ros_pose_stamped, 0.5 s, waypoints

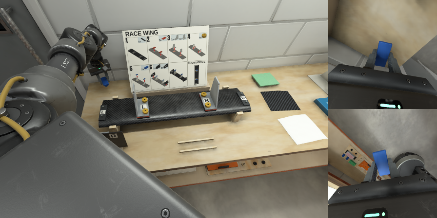R 510 -491 65, 0 0 -100, -96 -28 0, 31. L 462 736 64, 0 0 -100, -92 40 0, 31. Base. Head 36 52. Camera 110 45 684, 50 36 -79, 59 -81 0
right_pose: {position: {x: 0.5098, y: -0.4912, z: 0.0653}, orientation: {x: 0.800, y: -0.601, z: 0.001, w: 0.001}}
right_gripper: {position: 0.0310}
left_pose: {position: {x: 0.4622, y: 0.7363, z: 0.0640}, orientation: {x: 0.546, y: -0.838, z: 0.001, w: 0.003}}
left_gripper: {position: 0.0310}
base: {forward: 0.0000, left: 0.0000, turn_left: 0.000}
head: {pan: 0.634, tilt: 0.908}

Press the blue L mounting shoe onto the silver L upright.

right_pose: {position: {x: 0.5101, y: -0.4913, z: 0.0651}, orientation: {x: 0.799, y: -0.601, z: 0.001, w: 0.001}}
right_gripper: {position: 0.0009}
left_pose: {position: {x: 0.4583, y: 0.7199, z: 0.0786}, orientation: {x: 0.465, y: -0.885, z: 0.002, w: 0.004}}
left_gripper: {position: 0.0000}
base: {forward: 0.0001, left: 0.0000, turn_left: 0.000}
